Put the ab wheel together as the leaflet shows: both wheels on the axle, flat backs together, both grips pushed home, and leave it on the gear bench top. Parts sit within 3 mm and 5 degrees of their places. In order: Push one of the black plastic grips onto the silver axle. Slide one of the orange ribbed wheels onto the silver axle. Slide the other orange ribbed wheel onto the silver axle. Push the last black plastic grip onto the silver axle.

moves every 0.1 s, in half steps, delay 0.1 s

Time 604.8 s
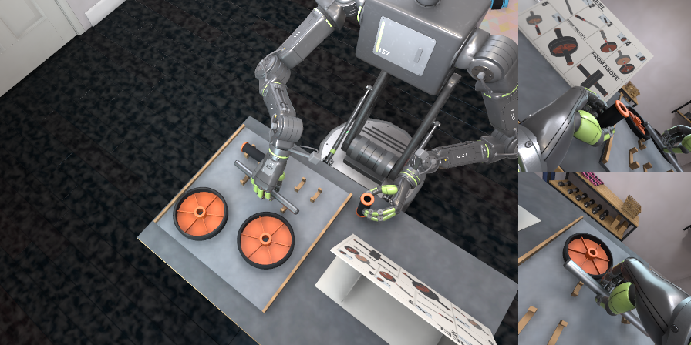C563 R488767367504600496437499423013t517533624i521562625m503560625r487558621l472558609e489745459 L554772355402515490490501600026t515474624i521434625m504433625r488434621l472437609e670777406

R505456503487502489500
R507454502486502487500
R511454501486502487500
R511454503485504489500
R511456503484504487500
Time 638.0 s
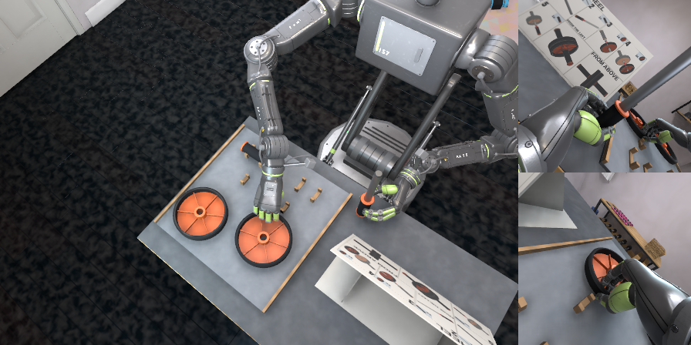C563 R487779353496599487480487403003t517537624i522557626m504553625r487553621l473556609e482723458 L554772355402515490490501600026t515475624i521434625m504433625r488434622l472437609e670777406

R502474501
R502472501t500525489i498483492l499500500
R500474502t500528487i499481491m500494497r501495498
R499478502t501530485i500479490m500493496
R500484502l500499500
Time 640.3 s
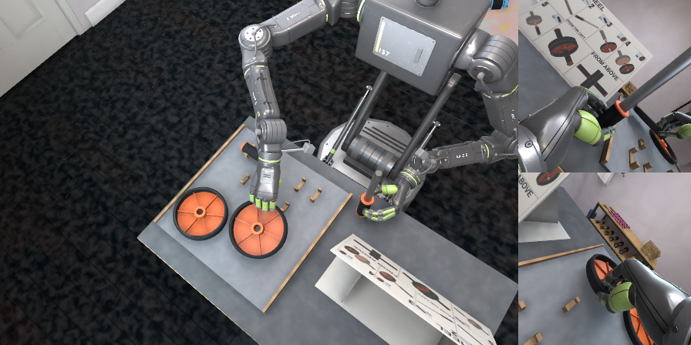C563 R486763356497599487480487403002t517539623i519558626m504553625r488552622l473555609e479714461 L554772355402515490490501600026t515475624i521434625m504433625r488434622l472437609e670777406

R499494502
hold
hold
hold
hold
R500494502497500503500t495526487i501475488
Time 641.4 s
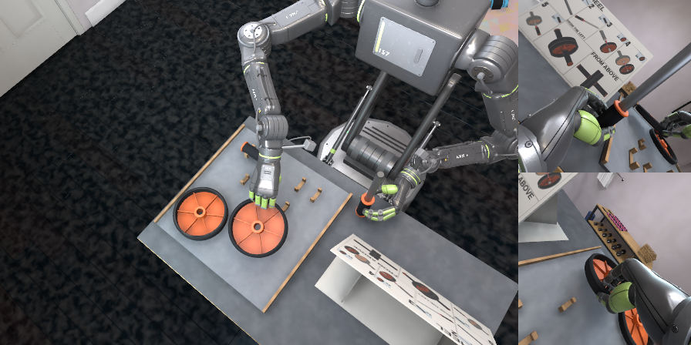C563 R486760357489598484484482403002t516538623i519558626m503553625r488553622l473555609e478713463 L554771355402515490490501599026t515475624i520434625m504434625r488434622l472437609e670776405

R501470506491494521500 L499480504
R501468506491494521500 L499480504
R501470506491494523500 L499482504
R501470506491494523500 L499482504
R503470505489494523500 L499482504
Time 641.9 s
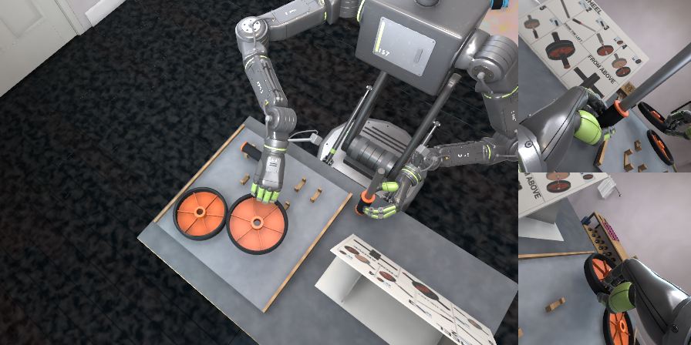C563 R485753357473593476493474404003t515538623i519557626m503554625r488554622l473555609e477711465 L553768355402515490490501600026t515475624i520434625m504434625r488434622l472437609e670776403

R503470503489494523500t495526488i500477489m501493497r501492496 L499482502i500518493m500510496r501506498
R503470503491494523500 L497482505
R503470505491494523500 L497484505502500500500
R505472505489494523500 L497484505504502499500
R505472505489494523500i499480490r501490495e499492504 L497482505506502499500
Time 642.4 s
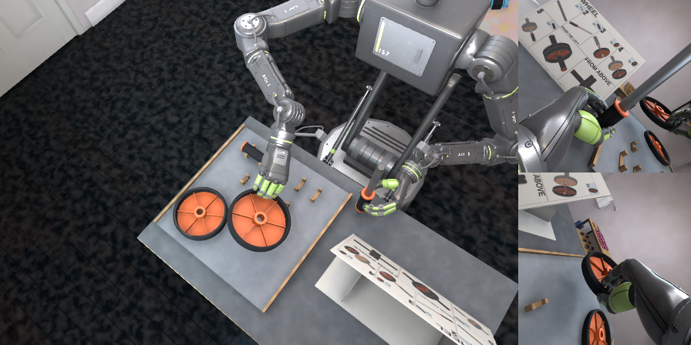C563 R485745358454582466506465407003t514537624i521555625m504554626r488556623l473555609e476710467 L553763356402516491490499600026t515475624i521434625m504434625r488435621l472437609e669775400

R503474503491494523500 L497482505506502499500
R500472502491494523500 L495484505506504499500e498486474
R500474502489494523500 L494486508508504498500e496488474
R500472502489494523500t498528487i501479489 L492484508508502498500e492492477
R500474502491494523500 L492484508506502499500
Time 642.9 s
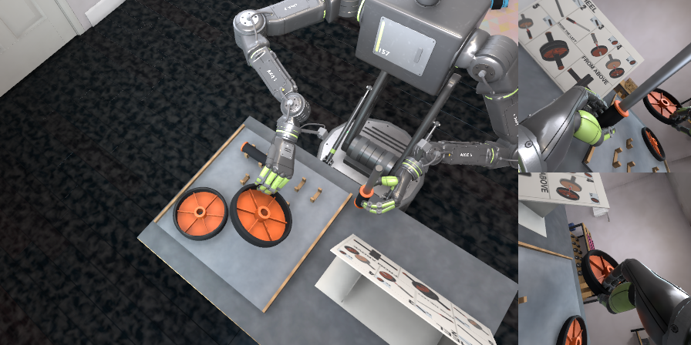C563 R485739357441569458518460410003t513537624i518555625m504554626r487556622l473555609e475708469 L551760357402517494493493600026t516475624i521434625m504434625r488435621l472437609e668772394

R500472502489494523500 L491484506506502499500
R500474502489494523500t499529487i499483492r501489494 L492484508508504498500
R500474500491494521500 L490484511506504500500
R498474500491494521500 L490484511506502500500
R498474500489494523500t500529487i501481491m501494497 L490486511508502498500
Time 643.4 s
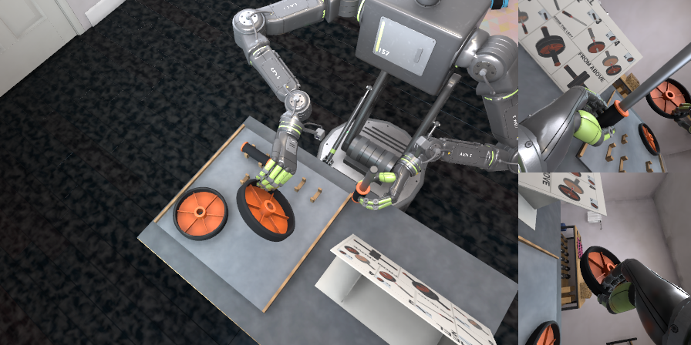C563 R484732356431553450531459414003t512536624i518554624m504553625r487556622l473555609e475708470 L549757359402519498495487599026t516475624i521434625m504434625r488435621l472437609e665772390

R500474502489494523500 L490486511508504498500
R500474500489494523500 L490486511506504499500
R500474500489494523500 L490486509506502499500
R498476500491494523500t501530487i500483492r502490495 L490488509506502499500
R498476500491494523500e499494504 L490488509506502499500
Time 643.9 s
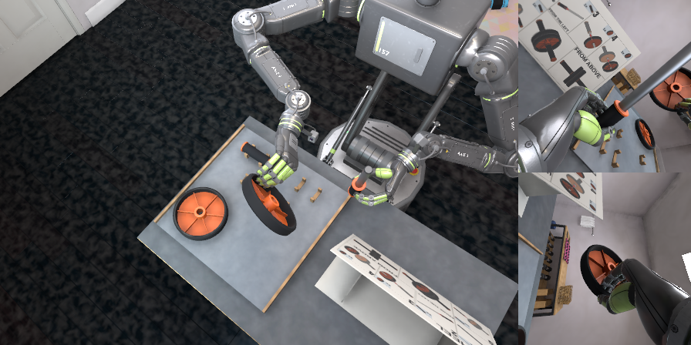C563 R483725356425532442545460420003t512536624i520553624m504553625r487556622l473555609e474710471 L546754361402520501497480598026t516474624i521434625m504434625r488435621l472437609e660771387

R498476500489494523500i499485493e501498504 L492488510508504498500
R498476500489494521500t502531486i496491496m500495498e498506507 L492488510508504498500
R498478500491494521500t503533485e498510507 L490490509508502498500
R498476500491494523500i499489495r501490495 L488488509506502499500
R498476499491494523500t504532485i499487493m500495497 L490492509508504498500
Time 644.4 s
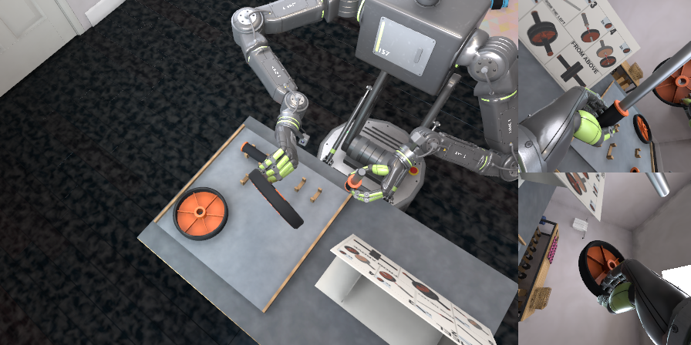C563 R482719355424511436557465426003t511535624i520552624m504553626r487557622l473555609e474710473 L543752363402522505499473596025t516474624i521434625m504434625r488435621l472437609e656771384

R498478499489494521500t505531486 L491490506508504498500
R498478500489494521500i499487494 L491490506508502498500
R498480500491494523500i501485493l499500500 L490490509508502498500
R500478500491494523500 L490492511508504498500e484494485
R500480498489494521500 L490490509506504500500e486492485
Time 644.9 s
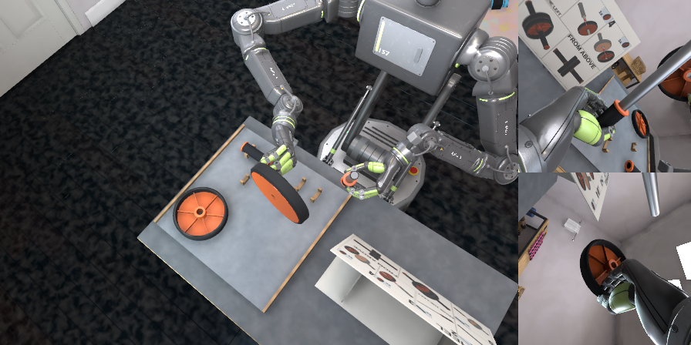C563 R482713354428490432568473432003t511535624i519552624m504553625r487557622l473555609e473713474 L540750365403523510501466594025t516474624i521434625m504434625r488435621l472437609e651770381

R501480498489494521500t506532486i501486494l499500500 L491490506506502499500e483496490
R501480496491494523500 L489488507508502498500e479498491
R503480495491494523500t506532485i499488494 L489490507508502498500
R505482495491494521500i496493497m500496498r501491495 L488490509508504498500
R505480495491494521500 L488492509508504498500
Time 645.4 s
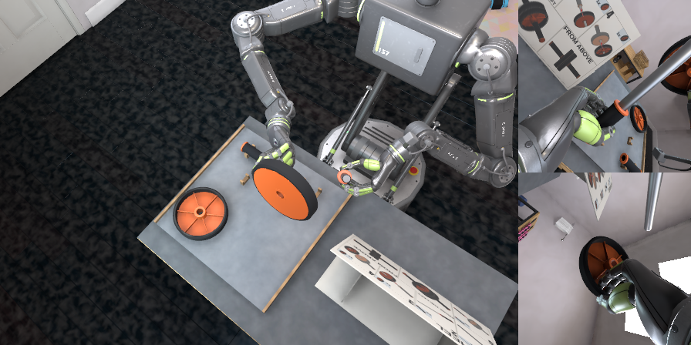C563 R482707352436470429576483438003t513534624i522551624m504553625r487557621l472554608e474716474 L537749367404524514503459591025t516474624i521434625m504434625r488435621l472437609e646769378

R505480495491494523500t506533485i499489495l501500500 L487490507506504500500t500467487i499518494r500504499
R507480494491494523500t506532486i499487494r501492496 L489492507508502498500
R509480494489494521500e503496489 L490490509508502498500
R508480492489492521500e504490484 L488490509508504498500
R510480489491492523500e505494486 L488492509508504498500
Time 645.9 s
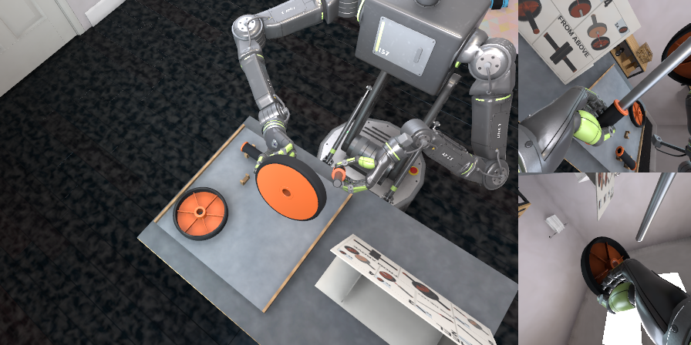C563 R484702350448452429582494443003t513535624i520552624m504554625r487557621l471554608e474716472 L533747369405524518505452588025t516474624i520434625m504434625r488435621l472437609e640769377

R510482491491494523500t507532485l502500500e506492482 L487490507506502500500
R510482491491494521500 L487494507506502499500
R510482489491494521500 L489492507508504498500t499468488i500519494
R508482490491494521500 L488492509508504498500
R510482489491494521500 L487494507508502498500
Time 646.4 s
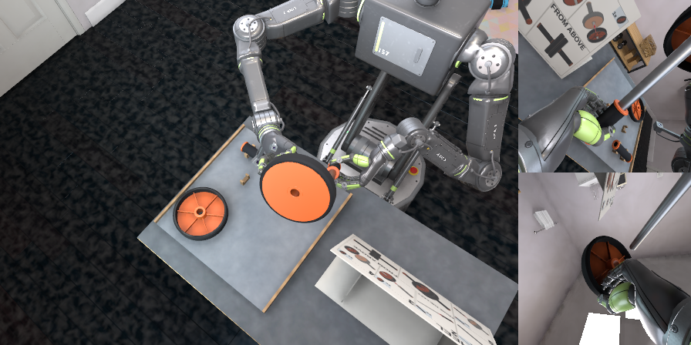C563 R486698347464438431585508448003t513535624i520552624m504553625r487557621l472553608e476712468 L530746371406524523507446584025t516474624i520433625m504434625r488435621l472437609e635768376

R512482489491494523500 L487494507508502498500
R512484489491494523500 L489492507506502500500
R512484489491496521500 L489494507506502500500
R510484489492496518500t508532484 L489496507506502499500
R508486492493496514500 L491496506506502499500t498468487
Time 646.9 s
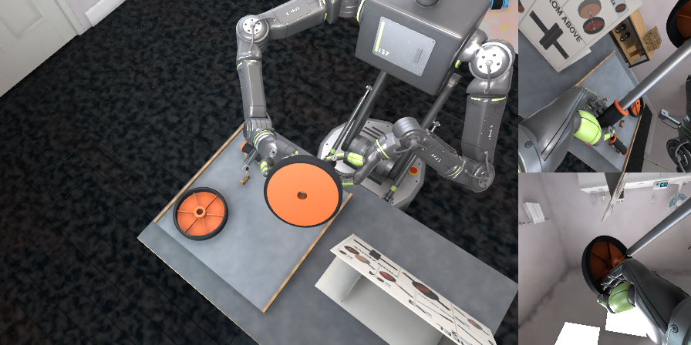C563 R489694343482427435585522451003t513535624i520552624m504553625r487556621l472553608e478708462 L526745373406523526508440580025t516474624i520433625m504434625r488435621l472437609e630767375

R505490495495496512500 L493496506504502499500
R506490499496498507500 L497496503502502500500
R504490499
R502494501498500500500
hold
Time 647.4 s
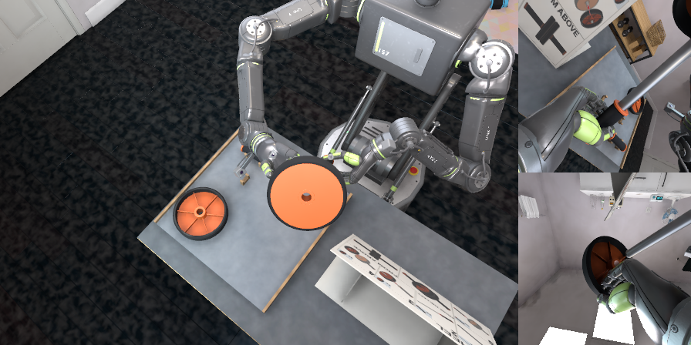C563 R491692342489423437584527453003t514535624i520553624m504554625r487556620l472553608e480706460 L524745373407523529508438578026t516474624i520433625m504433625r488435622l472437609e629767375

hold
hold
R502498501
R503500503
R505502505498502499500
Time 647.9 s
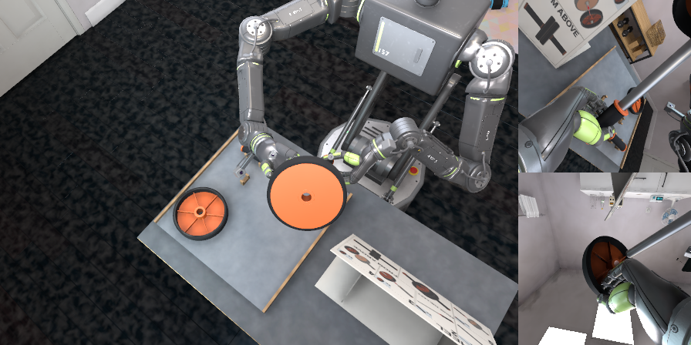C563 R491692342490423437584527453003t514535624i520553624m504554625r487556620l472553608e480707460 L524745373407523529508438578026t516474624i520433625m504433625r488435622l472437609e629767375

R506502507497504497500
R506506509497504495500
R507508511495504495500
R507510511495506495500
R509508512492506494500 L500496502
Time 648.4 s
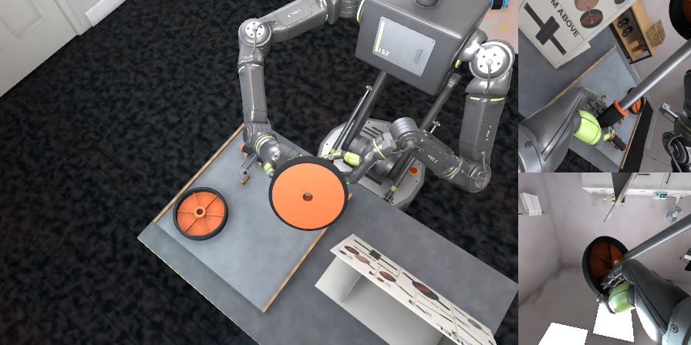C563 R492695344484422440582523448003t514535624i520553624m504554625r487556620l472553608e479711461 L524745373407523529508438578026t516474624i520433625m504433625r488435622l472437609e629767375

R511512512492506494500t508532485r501494497l502502501
R511512512495506495500
R509510512495506495500 Lt498468488r500505498
R507508511495506495500
R506506507495504495500
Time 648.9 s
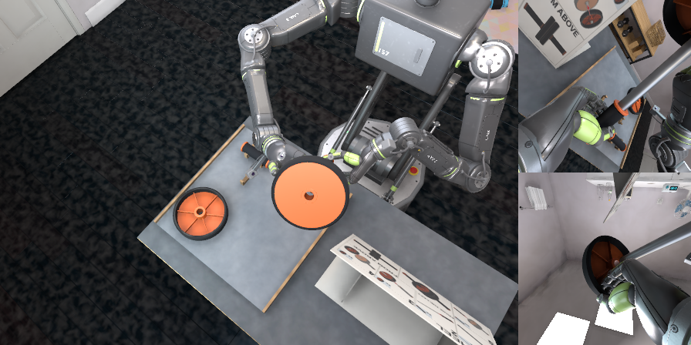C563 R494698346478420445581517443003t514535624i520553624m504554625r488556620l473553608e479718463 L524745373407523528508438578026t515474624i520433625m504433625r487435621l472437609e628767375

R505504505
R507500504497502497500
R505498505
hold
hold
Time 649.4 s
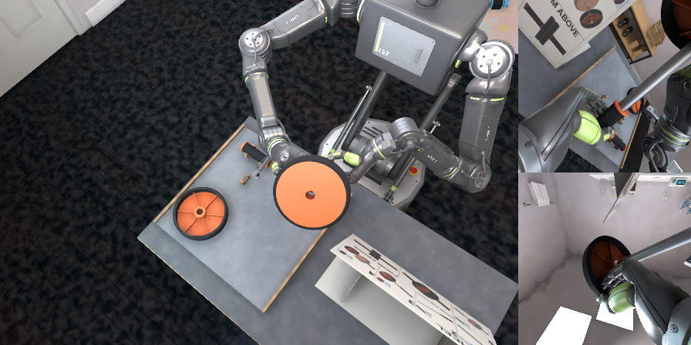C563 R494700347475419447580514441003t514535624i520553624m504554625r488556620l473553608e479720463 L524745373407523528508438578026t515474624i520433625m504433625r487435621l472437609e628767375

hold
Rt509533484l500501500
hold
R501496504
R501498504498502499500
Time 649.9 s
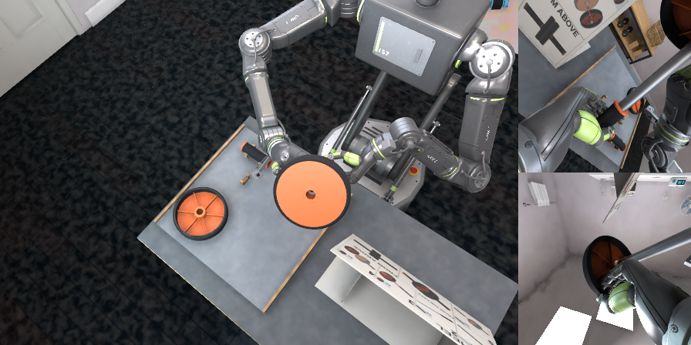C563 R494700347475419447580514441003t514535624i520553624m504554625r488556620l473553608e479720463 L524745373407523529508438578026t515474624i520433625m504433625r487435621l472437609e628767375

R500500506495504497500
R500500508
R500500508495502497500
R500500506
R501500504498502499500
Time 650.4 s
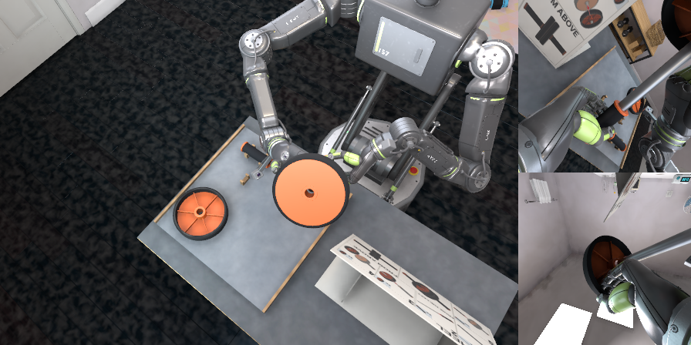C563 R494701348473418450579511439003t514535624i520553624m504554625r488556620l474553608e479722463 L524745373407523529508438578026t515474624i520434625m504433625r487435621l472437609e628767375

R501498504r500495498l499502501
hold
hold
hold
hold
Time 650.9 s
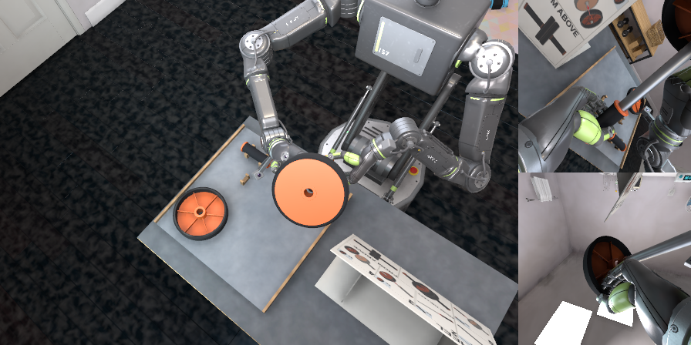C563 R494701349472418450578511438003t514535624i520553624m504554625r487556620l473553608e479723463 L524745373407523528508438578026t515474624i520433625m504433625r487435621l472437609e628767375

R501496504t509533484l498501500
R503498505
R503498505
R501500506
R501500506
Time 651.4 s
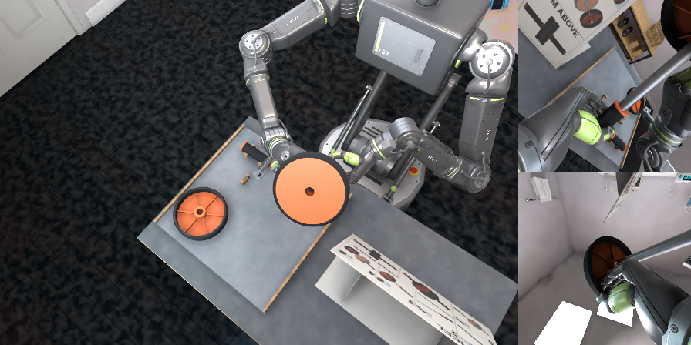C563 R494701349472418450578511438003t515536624i520553624m504553625r487555620l472553608e479723464 L524745373407523528508438578026t515474624i520434625m504433625r487435621l472437609e628767375

R503500505
R503498505
R503500505
R503502505
R504502507
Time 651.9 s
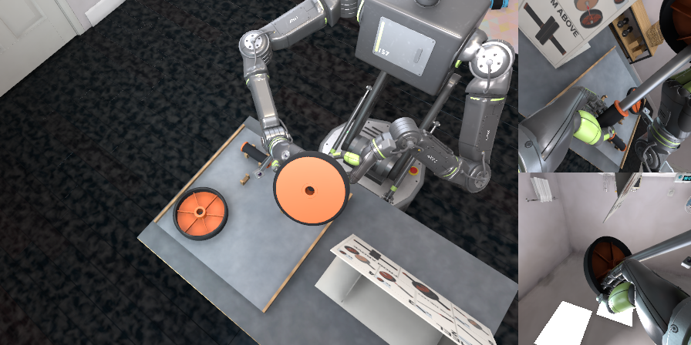C563 R494702350472418450578511438003t515536624i520553624m504553625r487555620l472553608e479724464 L524745373407523529508438578026t515474624i520434625m504433625r487435621l472437609e628767375

R504502507
R504502507
R504502507
R504502509
R504504509
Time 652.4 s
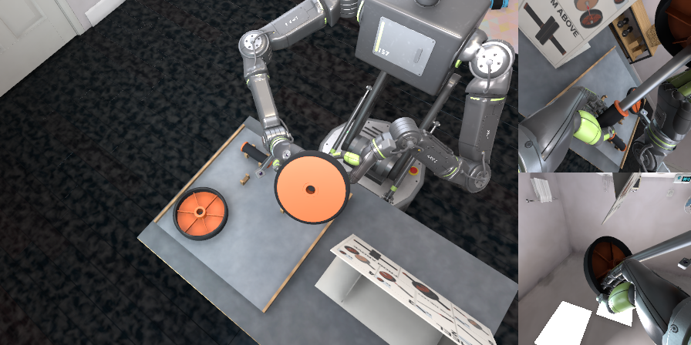C563 R495704351472418450578511438003t515536624i520553624m504553625r487555620l472553608e478725466 L524745373407523529508438578026t515474624i520434625m504433625r487435621l472437609e628767375

R504506509
R504506509
R504506509
R504504507
R504504507 Lt498468487r501504499
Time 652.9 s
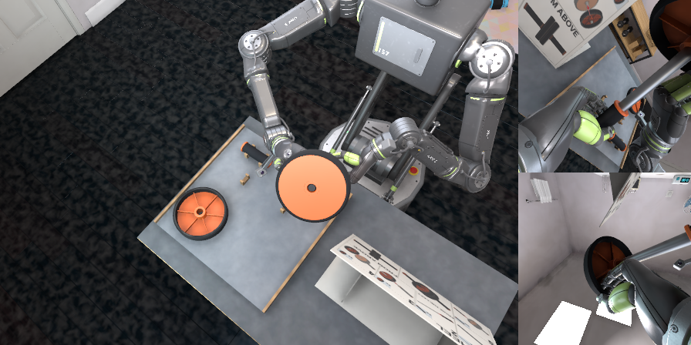C563 R495706353472418450578511438003t515536624i520553624m504553625r487555620l472553608e478726467 L524745373407523529508438578026t515474624i520434625m504433625r487435621l472437609e628767375

R504504509
R504504509
Rm501496499r501497499l500501501
hold
hold
